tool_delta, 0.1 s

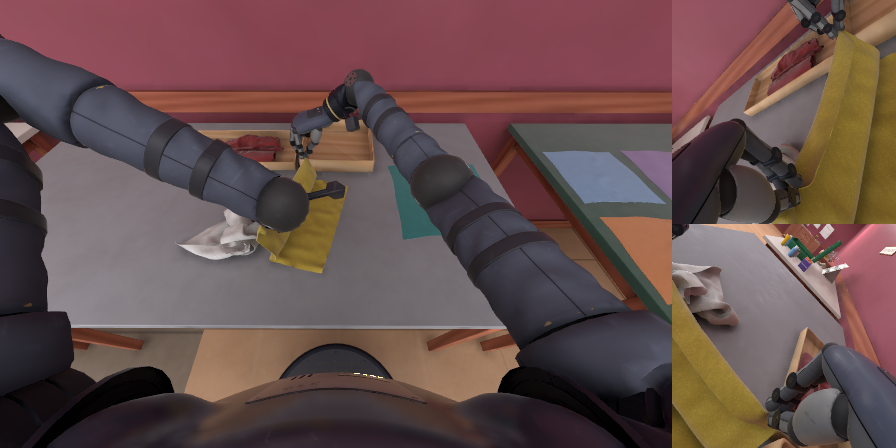R -93 404 540, -23 97 6, -97 -22 -10, 0, tips 15 39 125, 24 49 125, 8 51 126, -10 43 56, -22 42 51. L -151 404 305, -23 97 6, 45 16 -88, 0, tips 14 -37 125, 24 -49 125, 6 -51 126, -10 -43 56, -22 -41 51. Base. Head 0 54. Camera 523, 0 81 58, 100 0 0

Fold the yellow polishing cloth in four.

R493516503498500501500t500514495i498493497m499493497r500500500l500500500 L486488504501499500500t501485495i498507497m499508496r500500500l500500501 B500500500
